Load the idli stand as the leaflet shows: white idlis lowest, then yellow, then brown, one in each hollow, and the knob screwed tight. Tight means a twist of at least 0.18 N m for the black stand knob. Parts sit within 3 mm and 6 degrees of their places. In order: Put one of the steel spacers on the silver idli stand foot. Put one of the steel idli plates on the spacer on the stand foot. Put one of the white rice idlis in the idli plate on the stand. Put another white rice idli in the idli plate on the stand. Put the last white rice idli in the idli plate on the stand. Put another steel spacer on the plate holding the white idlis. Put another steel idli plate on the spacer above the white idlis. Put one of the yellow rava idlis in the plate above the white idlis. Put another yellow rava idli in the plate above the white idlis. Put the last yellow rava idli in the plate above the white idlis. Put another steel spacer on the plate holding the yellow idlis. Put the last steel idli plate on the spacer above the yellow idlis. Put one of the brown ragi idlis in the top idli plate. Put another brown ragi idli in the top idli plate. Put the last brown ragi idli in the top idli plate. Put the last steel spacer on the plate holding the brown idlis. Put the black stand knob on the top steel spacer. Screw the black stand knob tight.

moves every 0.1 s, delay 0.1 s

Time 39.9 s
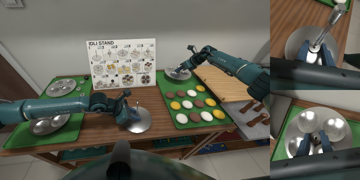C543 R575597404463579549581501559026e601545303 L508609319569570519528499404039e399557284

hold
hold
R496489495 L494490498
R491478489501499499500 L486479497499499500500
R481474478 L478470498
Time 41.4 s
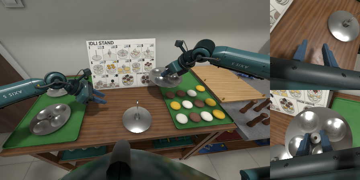C543 R539577362464579549581500559026e618535289 L462597337563574523536498407039e380546266

R468487460e494492506 L458507525499496503500
R467488461e492493509 L457508525499496502500
R466489461e488494513 L456508525499497502500
R465488461e483492517 L457507525499497502500
R464488461e476489521 L460506523500497502500
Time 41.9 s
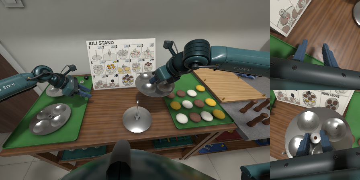C543 R519569338464579549581500559026e613529295 L435601352558577525542498409039e380547266

R465491460e474489522 L467506518500498502500
R467497462e471490522 L476505513500498501500
R475508470 L488503507
R484517480 L496501502
R492519491 L500500500500500501500
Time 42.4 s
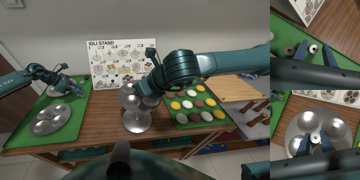C543 R504571320464579549581500559026e598527305 L424604358557578526545498411039e382548269

R497516498
R500509500
hold
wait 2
R500500501
R499501501500499501500
